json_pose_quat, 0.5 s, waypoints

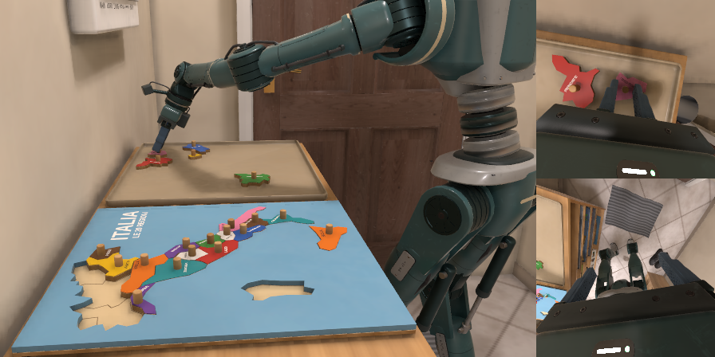R 332 -120 331, 0 0 -100, 0 -100 0, 110. L 619 497 34, 25 36 -90, 82 -57 0, 27. Base. Camera -607 1014 375, 77 -55 -32, -59 -81 0
{"right": {"position": [0.332, -0.120, 0.331], "rotation": [0.000, -1.000, 0.000, 0.000], "gripper": 0.110}, "left": {"position": [0.619, 0.497, 0.034], "rotation": [0.106, -0.864, -0.449, -0.201], "gripper": 0.027}, "base": [0.000, 0.000, 0.000]}

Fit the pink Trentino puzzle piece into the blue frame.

{"right": {"position": [0.331, -0.120, 0.331]}, "left": {"position": [0.619, 0.498, 0.034], "gripper": 0.000}}
